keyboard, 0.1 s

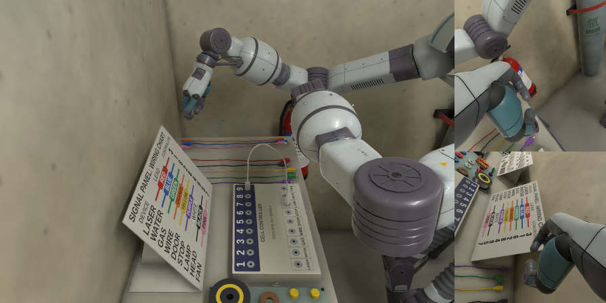R -132 490 939, -25 97 4, -40 -6 -91, 8, tips 24 38 133, 26 79 135, 9 54 92. L 284 586 884, 7 100 -3, -34 0 -94, 8, tips 24 -38 133, 26 -78 136, 8 -54 93. Base. Camera 761, -2 56 83, 100 3 0

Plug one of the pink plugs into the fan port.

R> a5 r6 w3 i1 j2 L> a3 f4 w13 k1 q2 l3
